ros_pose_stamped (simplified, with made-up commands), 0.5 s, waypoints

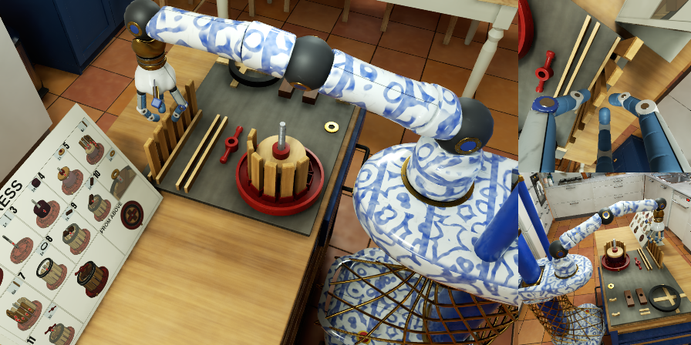R 696 89 152, 3 1 -100, 100 2 3, 26, tips 0 -32 146, 14 8 147, -13 7 147. Base. Camera 205 748 938, 22 -58 -79, -94 -35 0
pose: {position: {x: 0.6956, y: 0.0890, z: 0.1516}, orientation: {x: 0.701, y: 0.713, z: 0.012, w: 0.008}}
gripper: {position: 0.0258}
thumb: {thumb_x: 0.0000, thumb_y: -0.0322, thumb_z: 0.1463}
index: {index_x: 0.0138, index_y: 0.0077, index_z: 0.1468}
middle: {middle_x: -0.0128, middle_y: 0.0074, middle_z: 0.1467}
base: {forward: 0.0000, left: 0.0000, turn_left: 0.000}

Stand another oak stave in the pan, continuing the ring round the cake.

pose: {position: {x: 0.6956, y: 0.0890, z: 0.1416}, orientation: {x: 0.701, y: 0.713, z: 0.013, w: 0.009}}
gripper: {position: 0.0224}
thumb: {thumb_x: 0.0000, thumb_y: -0.0302, thumb_z: 0.1463}
index: {index_x: 0.0108, index_y: 0.0067, index_z: 0.1468}
middle: {middle_x: -0.0098, middle_y: 0.0054, middle_z: 0.1467}
base: {forward: 0.0000, left: -0.0002, turn_left: 0.000}
